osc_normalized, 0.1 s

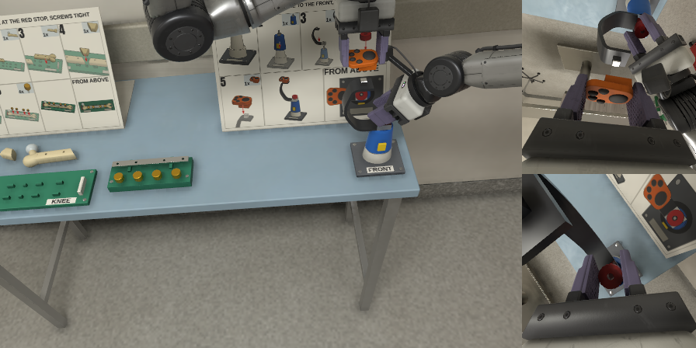R 138 -94 949, 26 58 -77, 91 -42 0, 31. L 135 -42 1099, -34 -1 -94, 3 -100 0, 55. Camera -539 96 1637, 61 7 -79, 1 -100 -8

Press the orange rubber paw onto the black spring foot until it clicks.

[0.000, 0.000, -0.006, 0.000, 0.000, 0.000, 0.97, 0.000, 0.000, 0.000, 0.000, 0.000, 0.000, 0.05]
